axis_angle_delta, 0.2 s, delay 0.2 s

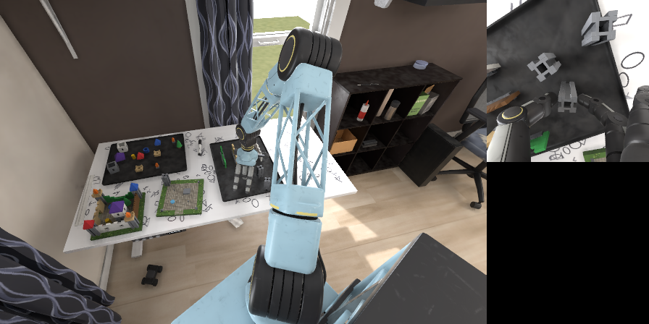R 589 -329 57, 0 0 -100, -61 79 0, 35, tips 0 -31 176, 30 122 159, 0 27 178, -30 125 157. Base. Camera 4 153 923, 55 -43 -72, -62 -79 0

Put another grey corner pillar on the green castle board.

gripper: 2.7; thumb: 0.0 0.3 0.1; index: 0.0 0.3 -0.2; middle: 0.0 -0.3 0.0; ring: 0.0 0.1 -0.1
